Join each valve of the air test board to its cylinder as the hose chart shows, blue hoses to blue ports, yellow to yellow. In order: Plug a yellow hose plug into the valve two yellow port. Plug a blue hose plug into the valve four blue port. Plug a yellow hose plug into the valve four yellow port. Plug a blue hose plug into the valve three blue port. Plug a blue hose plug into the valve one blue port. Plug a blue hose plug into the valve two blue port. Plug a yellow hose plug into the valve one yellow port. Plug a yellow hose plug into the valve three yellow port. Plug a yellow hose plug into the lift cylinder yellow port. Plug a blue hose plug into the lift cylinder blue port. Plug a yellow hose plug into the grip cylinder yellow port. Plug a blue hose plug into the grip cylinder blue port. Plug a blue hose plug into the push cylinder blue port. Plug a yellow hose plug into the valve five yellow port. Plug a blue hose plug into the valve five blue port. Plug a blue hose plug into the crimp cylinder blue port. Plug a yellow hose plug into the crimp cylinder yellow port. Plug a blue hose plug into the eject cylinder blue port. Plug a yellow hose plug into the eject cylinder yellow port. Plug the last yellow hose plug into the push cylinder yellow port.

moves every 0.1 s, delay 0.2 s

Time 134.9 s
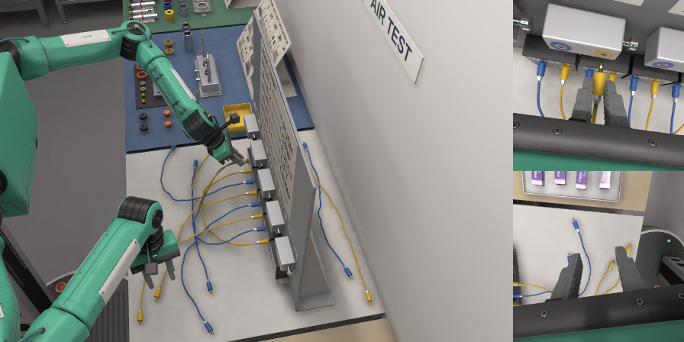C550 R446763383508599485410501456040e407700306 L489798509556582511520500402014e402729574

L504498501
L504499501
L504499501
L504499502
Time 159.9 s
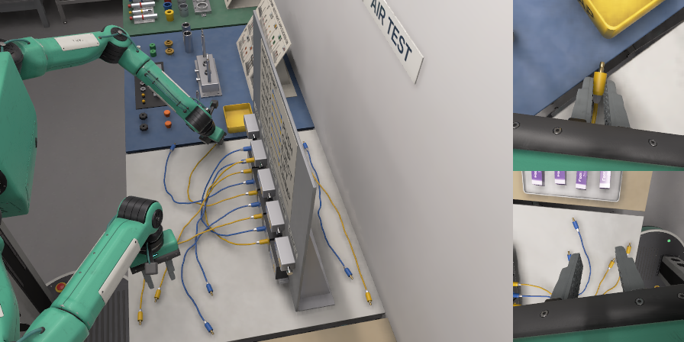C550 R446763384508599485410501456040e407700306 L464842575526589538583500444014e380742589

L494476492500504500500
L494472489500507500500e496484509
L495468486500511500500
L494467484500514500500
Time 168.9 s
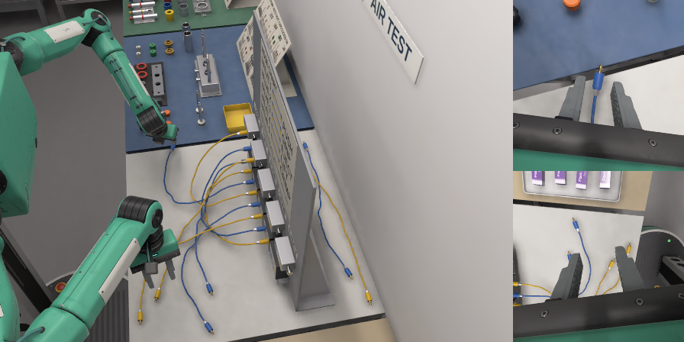C550 R446763384508599485410501456040e407700306 L420830564511588546597500477032e362736601

hold
L501505502500500500503
L502512504500501500497
L502518505
L501519504e505506495
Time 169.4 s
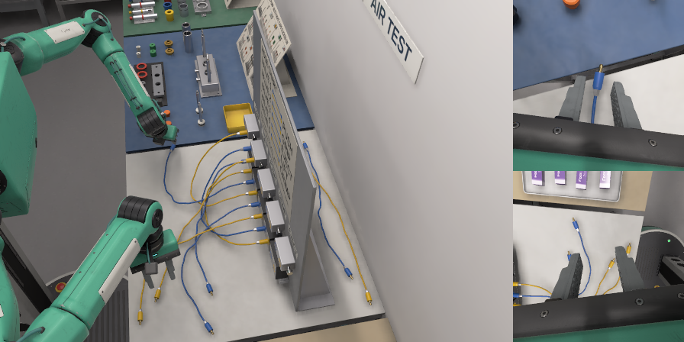C550 R446763384508599485410501456040e407700306 L420832565511588546597500477034e362737601

L500518503
L500515501500500499497
L499511500
L499507500
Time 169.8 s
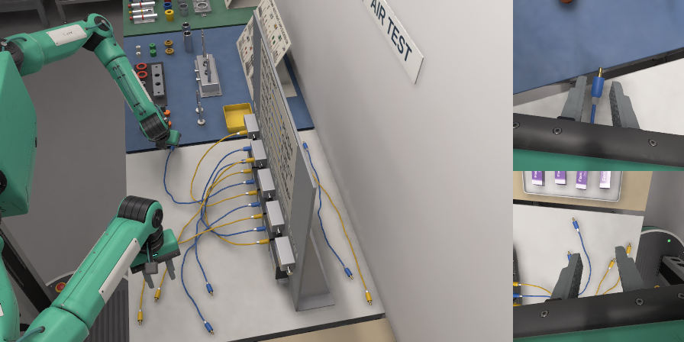C550 R446763384508599485410501456040e407700306 L421840566511588546597500476026e364740599

L498504500
hold
hold
L499501500500500500475
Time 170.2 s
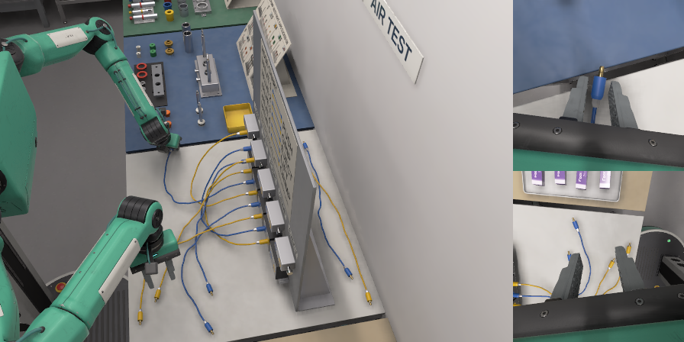C550 R446763384508599485410501456040e407700306 L421842566512588546597500476025e364741598

hold
hold
hold
L500501500499500500500
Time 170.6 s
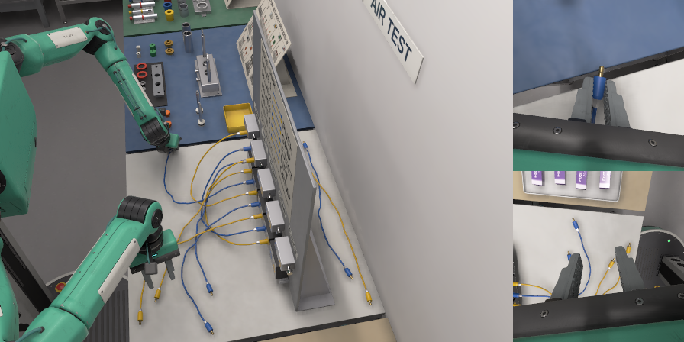C550 R446763384508599485410501456040e407700306 L421842566511588546597500476014e364741598

hold
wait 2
L500494499
L500487498
L501477497500502500500
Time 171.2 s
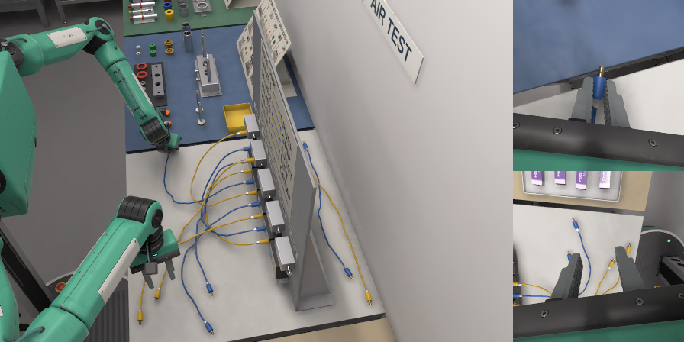C550 R446763384508599485410501456040e407700306 L421842566511588545597500476014e364741599

L502471495500504500500e501486505
L506467493500509500500
L509466491500513500500
L513468491500516500500
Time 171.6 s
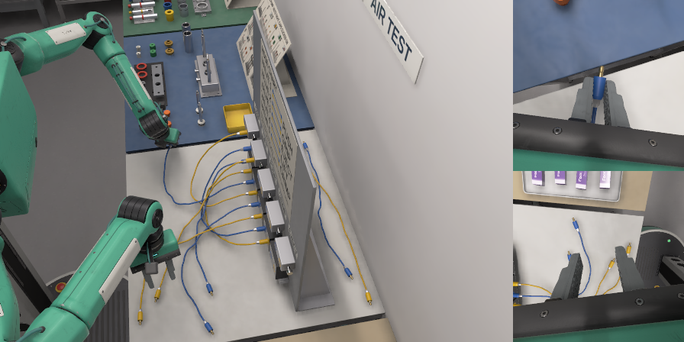C550 R446763384508599485410501456040e407700306 L422831564514588545595500470014e363736601

L516471492501518500500
L518473493501519500500
L518475493500519500500e502484503
L519477492500518500500
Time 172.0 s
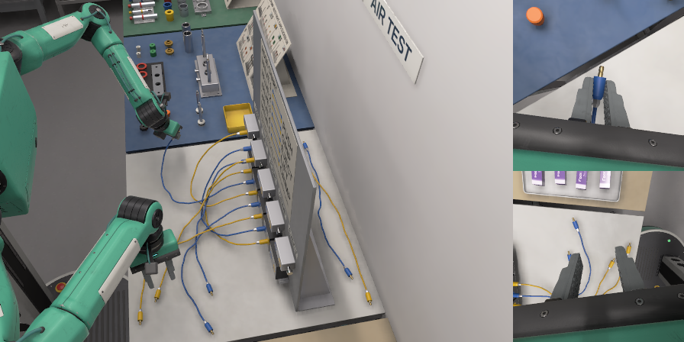C550 R446763384508599485410501456040e407700306 L429819560525588540585500447014e362730603

L521479491500518499500
L522481491500518500500
L523481493500519500500
L523482493500519500500
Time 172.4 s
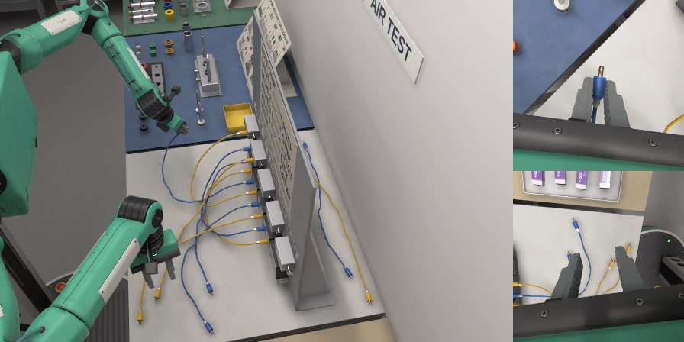C550 R446763384508599485410501456040e407700306 L438810557535588532568500426014e363724604

L523483493499519500500e505487500
L524485492499518500500
L527485491500518499500
L530487490500518499500
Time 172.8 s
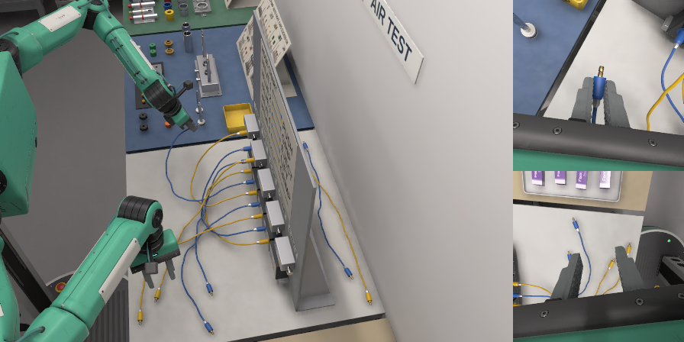C550 R446763384508599485410501456040e407700306 L448803554542588521545500411014e365719604

L534487491500517500500
L535490495500513500500e520492491
L536493498500509500500
L534496500500505500500
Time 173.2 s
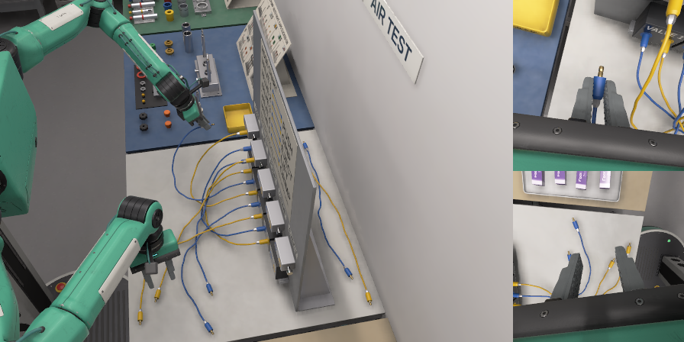C550 R446763384508599485410501456040e407700306 L462799551546588511523500403014e371717602

L532499501
L528500501
L522500501
L516500502
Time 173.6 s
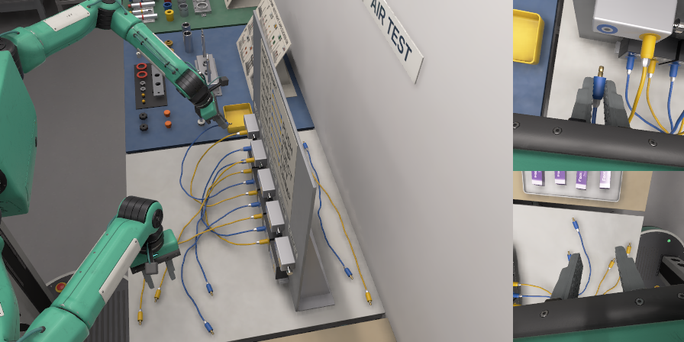C550 R446763384508599485410501456040e407699306 L476798552546588509519500402014e379717597

L510500502e509499494
L504500502
hold
hold
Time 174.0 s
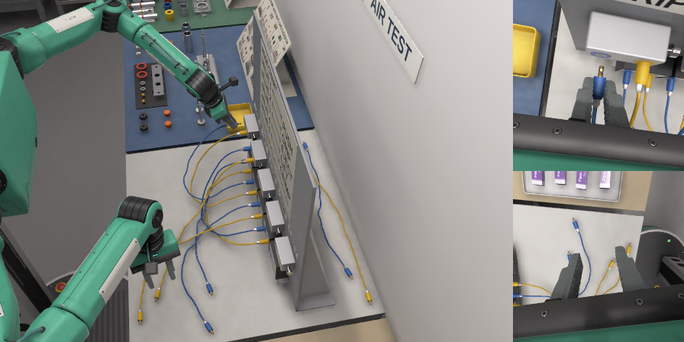C550 R446763384508599485410501456040e407700306 L482799552546588509519500402014e383717595

L501497502
L503496505
L504497504499500499500
L503498502
L503499501
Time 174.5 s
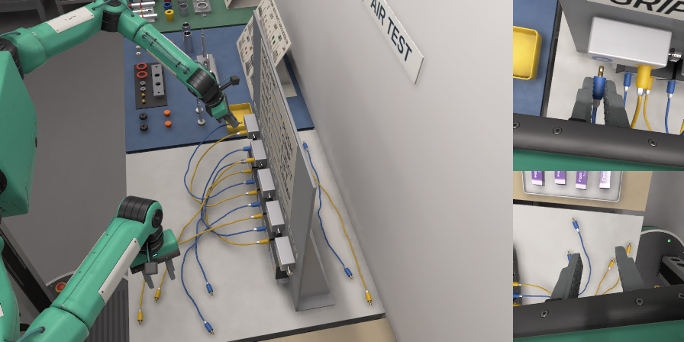C550 R446763384508599485410501456040e407700306 L483798554546588509519500402014e383716595

L503498501
L504499501
L504498501
L503498502
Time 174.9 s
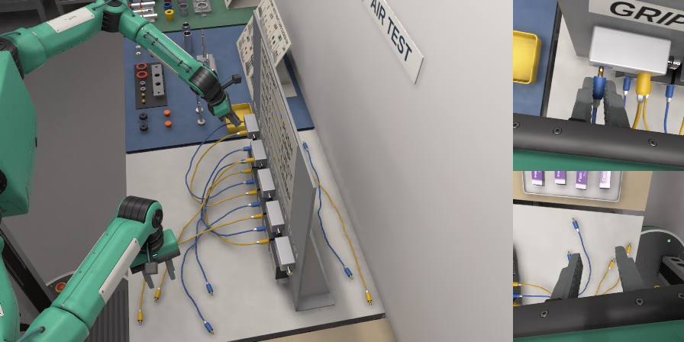C550 R446763384508599485410501456040e407700306 L484798554547588508519499402014e383717594

hold
L501498501
hold
hold
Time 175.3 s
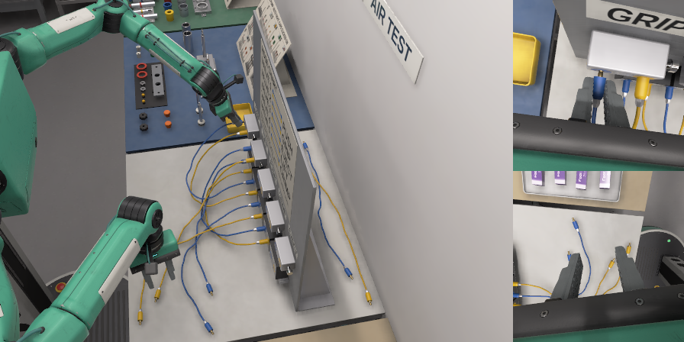C550 R446763384508599485410501456040e407700306 L486798554546588508519499402014e384717594

L502498502
L504499502
L506499503
L508499503
L509499503
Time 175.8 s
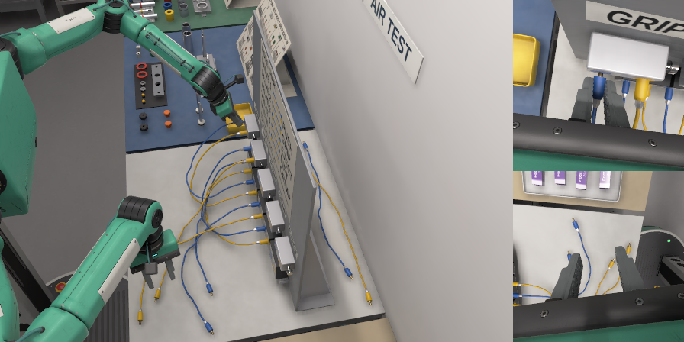C550 R446763384508599485410501456040e407700306 L486798554546588508519499402014e385717593

L509499503501499499500
hold
L506499503
L503499503
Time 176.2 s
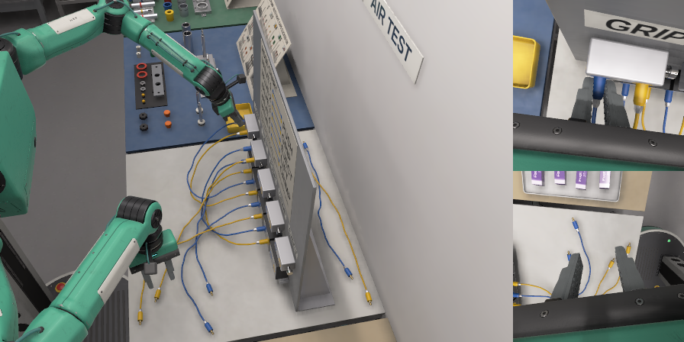C550 R446763384508599485410501456040e407700306 L487798554545589509519500402014e386717592

L500499503
L498499503
L496499502
L496499502
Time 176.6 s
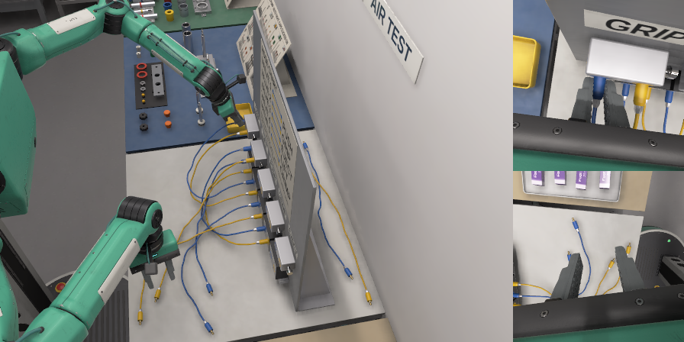C550 R446763384508599485410501456040e407700306 L487798554546588509519500402014e385717593

hold
hold
L496499502500500500514
hold
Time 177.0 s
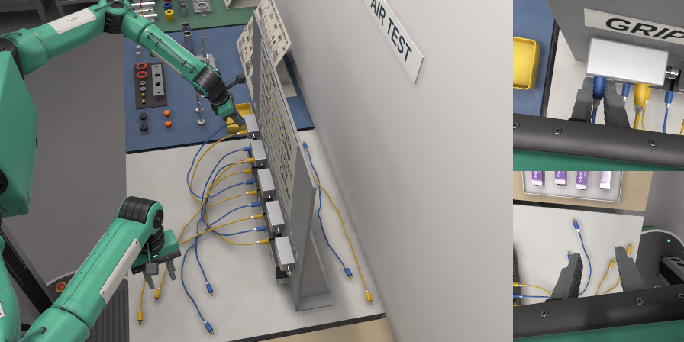C550 R446763383508599485410501456040e407700306 L487798554547588509519500402014e385717593

hold
hold
hold
hold
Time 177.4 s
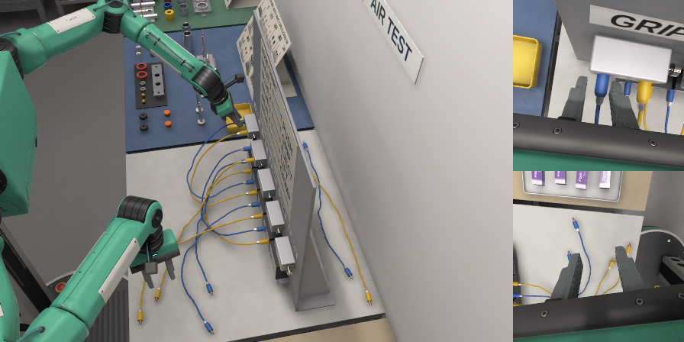C550 R446763384508599485410501456040e407700306 L486798555547588509519500402028e384717594

hold
hold
hold
R500502505499500500500 L495494499
R503507511499500499503 L490487497e498492503
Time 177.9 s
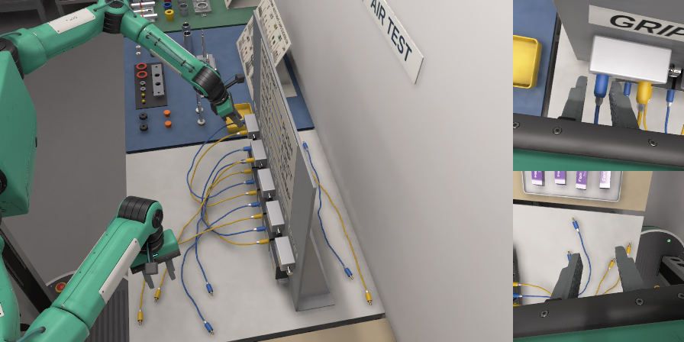C550 R446763384508599485410501456040e407700306 L486798555547588509519500402028e384717594

R506512518498500499500 L485479498
R509516522497500499495 L480474498
R510520525496501498500 L473470499500499501500
R510524525496501497500 L466471500499497502504
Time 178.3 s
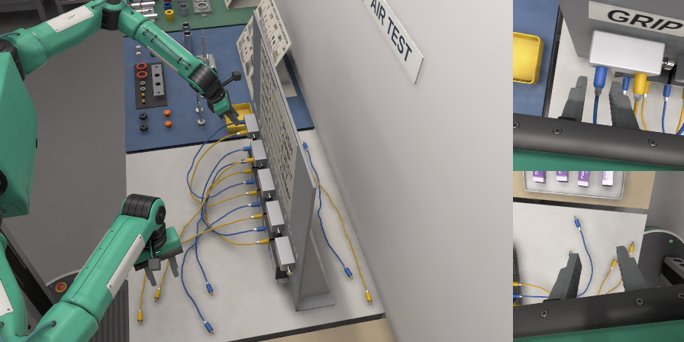C550 R448767389509598483410500456043e415700312 L482792554547588509519500402028e380713597

R510526525495501497500e535505533 L462473501499496502500e477486514
R510528524494500497500 L460474501499495503500
R511528522494500497500 L459478501499494504500
R512530520494501497497 L457481501498493505500
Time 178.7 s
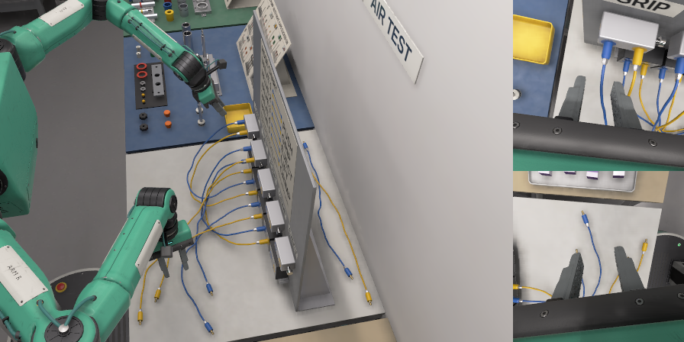C550 R453777399512596476410500457039e429703326 L468780554545589510523499403032e370707603

R512530519495501497507 L456483500498493505500
R510531518495501497500 L456485501498493505504e476493509
R509532516495501497500 L455488500499492505500
R509532515495501497500 L455490500499492505507
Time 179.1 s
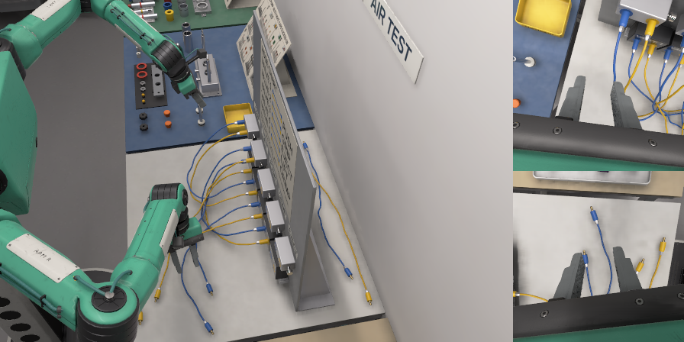C550 R458790408515593467409500458036e439709340 L451773554538592511532498405032e358705607

R509533514495500497500 L454491501498492505500
R508533513495500497503e513517533 L454491502498493505500
R508534512497500498500 L453492501498493505500e471497506
R507533510498500499494 L453494500499494505500
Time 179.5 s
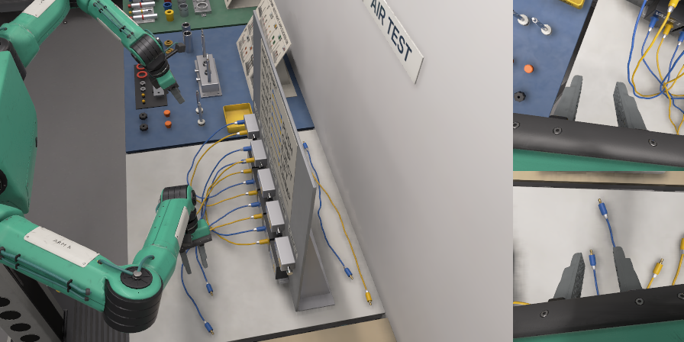C550 R462805415518590460409500459039e445717354 L433769554531594513543499410039e346704610

R506535508499500499500 L455495499499494504500
R504533506 L460495498499495503504
R502529504 L466497498499497502500
R501525503 L471498497500499502497
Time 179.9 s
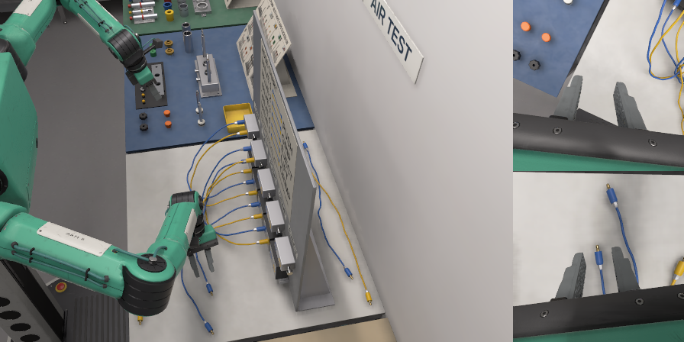C550 R465819419519588457409500460033e447726363 L414766554525596514550499414040e333704612

R500519502 L478499497500499501500
R499513501 L484499497
R499507499
L496499499
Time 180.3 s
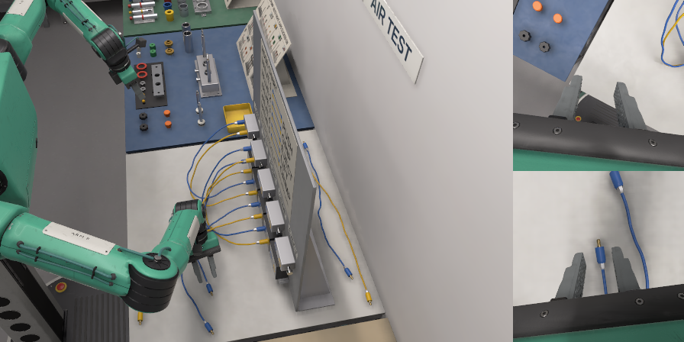C550 R466829421520588457409500459033e446731366 L404766553523596513552499415040e325706612

L499499499
hold
hold
hold
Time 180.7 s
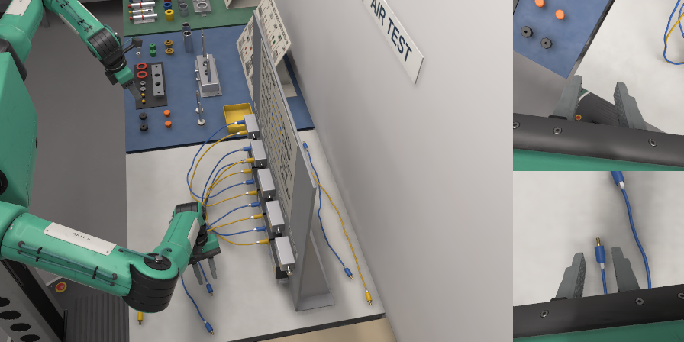C550 R465830420520588457409501459033e446731366 L402766553523596513552499415040e325706612

hold
hold
L499499498
hold
L499499498
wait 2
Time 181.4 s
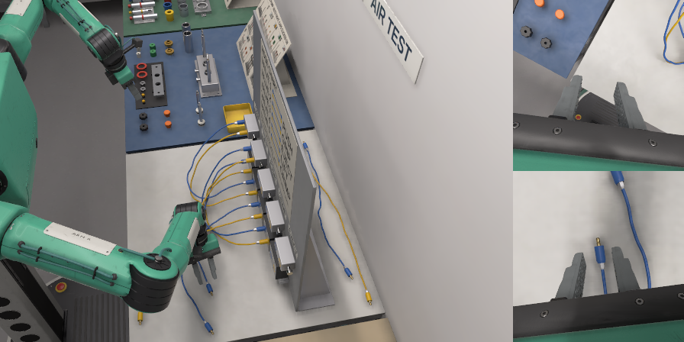C550 R465830420520588457409501459033e446731366 L402766553523596513552499415040e325706612

R500506499500501500503
R500513499500501500496
R499518498500501500500
R499519499500501500492
R499518500
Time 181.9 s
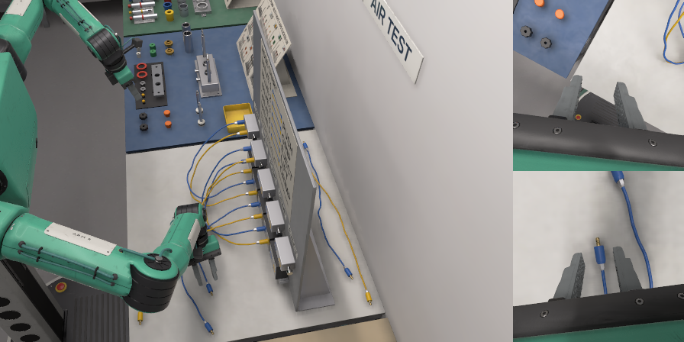C550 R466834420519588457408500460028e446734367 L402766553523596513552499415040e325706612

R499515500
R500510499
R500506499
R500502499
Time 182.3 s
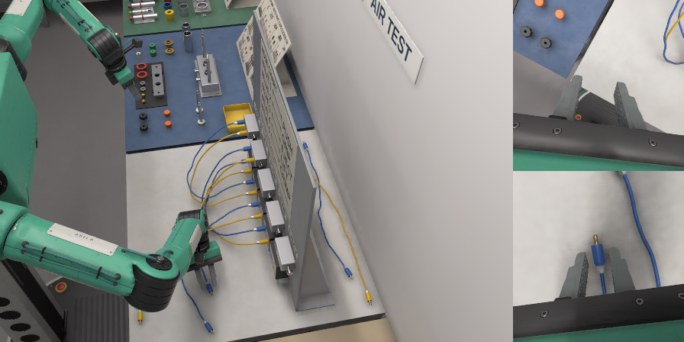C550 R465841420518588456408500461026e445738369 L402766553523596513552499415040e325706612

hold
hold
R499499499500500500474
hold
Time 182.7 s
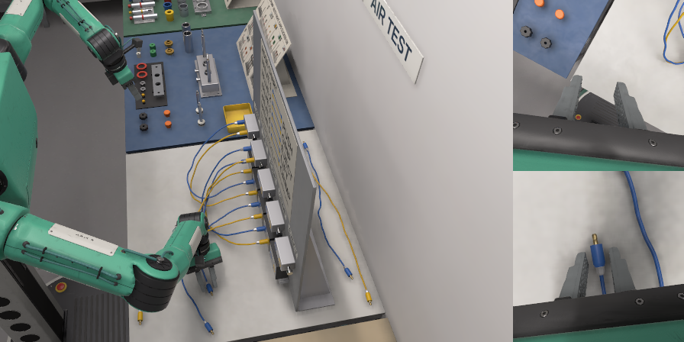C550 R466842420519588457408500461026e445739370 L402766553523596513552499415040e325706612

hold
R500499499
hold
hold
hold
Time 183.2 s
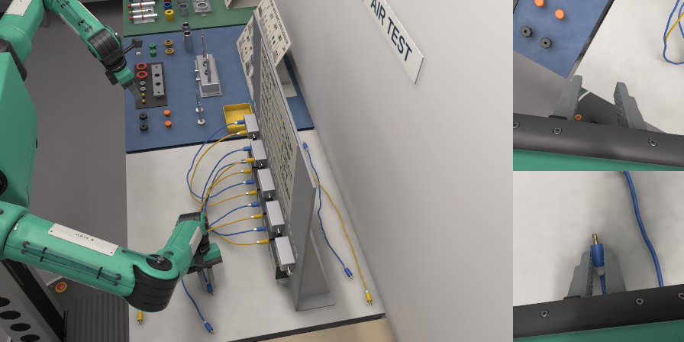C550 R466842420518588456408500461014e445739370 L402766553523596513552499415040e325706612

R498495502
R498489505
R499483509501499500500
R499479513500498500500
R500476516500494500500
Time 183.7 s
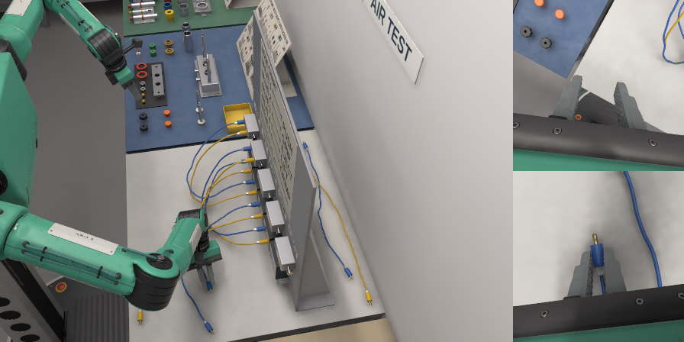C550 R466838423519588457408500461014e446737370 L402766553523596513552499415040e325706612

R501474519500489500500
R502474521500485500500
R502475522500483500500
R502478522500483500500
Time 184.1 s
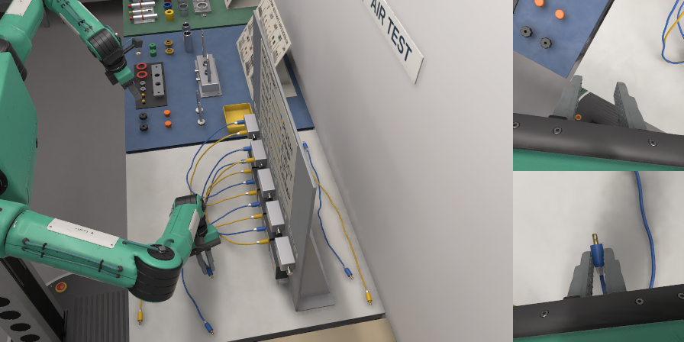C550 R466828431525588460415500448014e448731373 L402766553523596513552499415040e325706612

R502480521500483500500
R501483520500482500500e504485512
R501485521500482500500
R503485521500482500500
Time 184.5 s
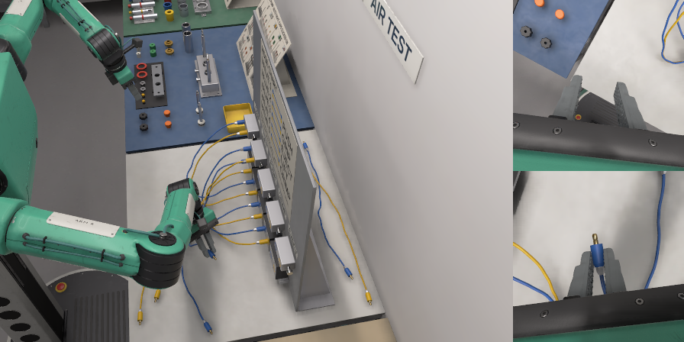C550 R467820440534588467430500428014e450725377 L402766553523596513552499415040e325705612

R503485520500483500500
R503484521501482500500
R502485521501482500500
R503487521501483500500
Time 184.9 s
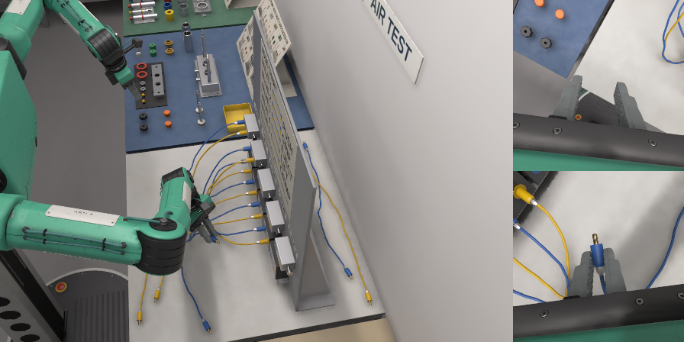C550 R468814449541588477451500413014e451719381 L402766553523596513552499415040e325705612

R504487522500483500500
R504487523500482500500
R504486523500482499500
R505486524501483499500
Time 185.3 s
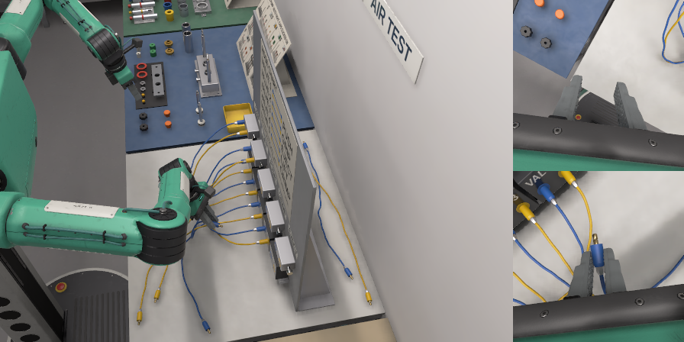C550 R470809459546588488475500403014e452715385 L402766553523596513552499415040e325705612

R506486526501483500500
R508484528500482500500
R509484529500483500500
R512485530500484500500
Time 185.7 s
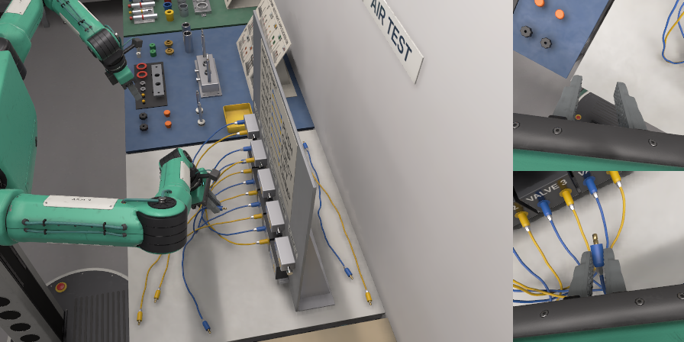C550 R472803470548588500500500400014e452710388 L402766553523596513552499415040e325705612

R514487530501486500500
R517490527501492500500
R520493524500497500500
R523495519
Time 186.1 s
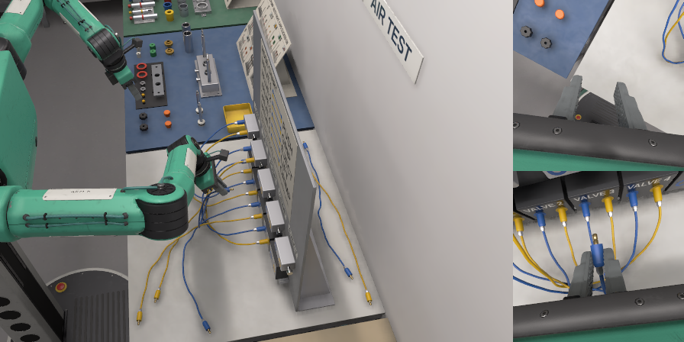C550 R478798483546588509519500402014e452707395 L402766553523596513552499415040e325705612

R523497514
R521499508
R518500504
R514501502
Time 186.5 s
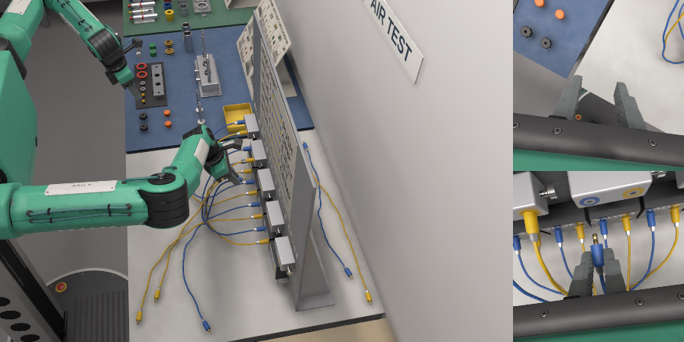C550 R488797490546588509519500402014e452709401 L402766553523596513552499415040e326705612

R510500501
hold
R501499499
hold
